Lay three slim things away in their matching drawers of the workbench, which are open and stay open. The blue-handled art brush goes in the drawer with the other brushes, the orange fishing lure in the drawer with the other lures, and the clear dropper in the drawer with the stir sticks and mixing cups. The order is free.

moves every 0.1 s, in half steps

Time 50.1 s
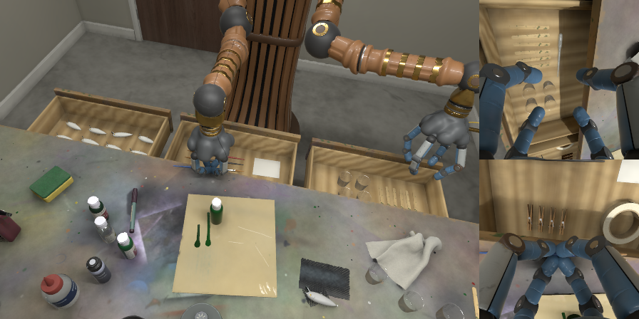C552 R491707403500600501565501424010t500480676i511494673m499510673r489499673e507644505 L651689398494597475554482418075t500547679i547500678m500453679r453500679e573637478

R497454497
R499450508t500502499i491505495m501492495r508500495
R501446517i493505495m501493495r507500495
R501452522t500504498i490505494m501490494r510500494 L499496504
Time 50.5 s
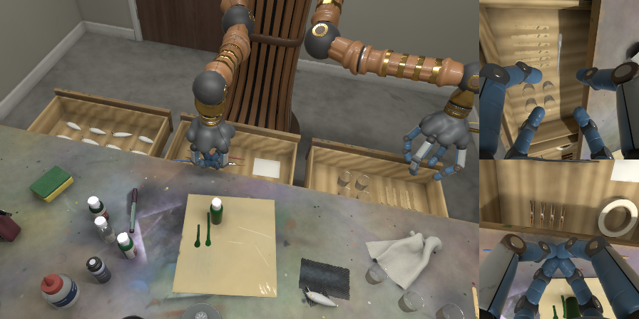C552 R491697403500600500565500424008t500483674i511495673m499510673r489500673e509643505 L651689398494597475554482418075t500547679i547500678m500453679r453500679e572637478

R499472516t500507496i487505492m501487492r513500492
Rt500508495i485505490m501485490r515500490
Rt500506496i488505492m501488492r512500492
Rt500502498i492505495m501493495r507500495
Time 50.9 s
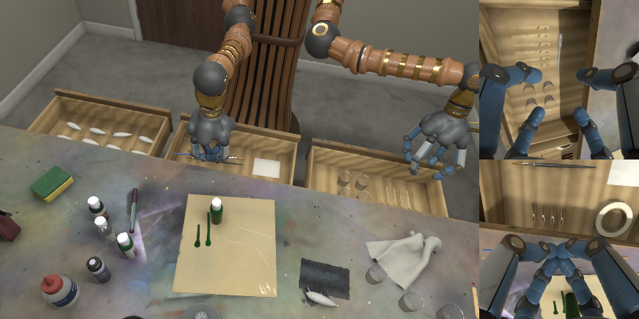C552 R491694405500600500565500424007t500484674i511495673m499510673r489500673e510644506 L651689398494597475554482418075t500547679i547500678m500453679r453500679e573637478

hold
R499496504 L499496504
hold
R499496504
